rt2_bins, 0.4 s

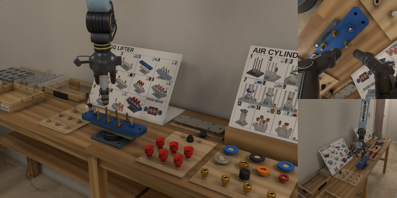R 631 47 933, 4 2 -100, 79 62 4, 23, tips 0 -24 176, 30 124 157, 0 22 178, -30 124 157. Base. Camera -279 -722 1381, 79 50 -36, 53 -85 -1

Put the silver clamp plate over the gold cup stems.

0 128 128 130 128 128 128 206 128 124 130 128 128 128 128 131 129 128 128 128 128 128 128
